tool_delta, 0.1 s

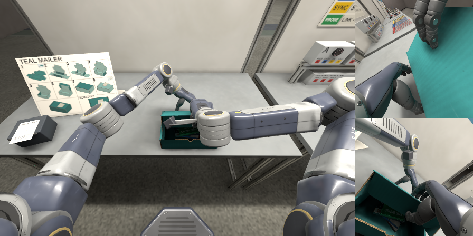R 66 393 344, 0 95 31, -1 -31 95, 46, tips 15 16 124, 21 78 126, 4 77 125, -13 77 121, -27 79 109. L 51 488 459, 1 98 -21, -100 0 -4, 96, tips 16 9 123, 21 -97 126, 4 -107 126, -13 -107 122, -28 -104 102. Base. Head 0 49. Camera 1399, 0 75 66, 100 0 0

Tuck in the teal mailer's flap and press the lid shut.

R501491509492500500486t500503501i500500500m500500500r500500500l500500500 L501500500500500500499t503500500i501502501m500500500r500501500l500501500 B500500500 E500500
